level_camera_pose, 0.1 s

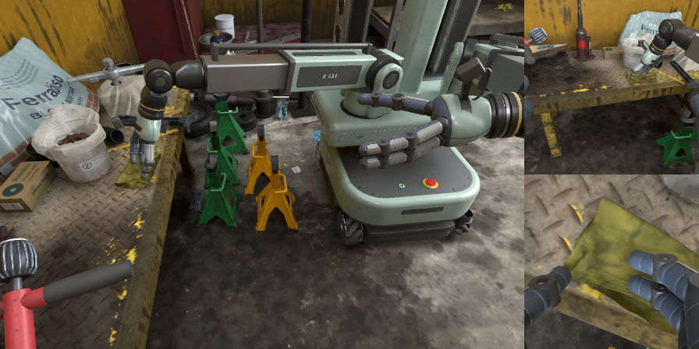R -344 528 626, -40 90 -18, -49 -4 87, 47, tips 0 -42 146, 12 22 147, -12 22 147. L 147 265 388, -96 18 20, 20 0 98, 126, tips 0 75 145, 12 -74 147, -12 -74 147. Camera 1024, -3 68 73, 100 4 0
R414632407460590482451496587047t500500500i500500500m500500500 L537566347404518520520500598126t500500500i500500500m500500500

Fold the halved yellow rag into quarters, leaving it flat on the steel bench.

R413631405464590476435494576047t500501499
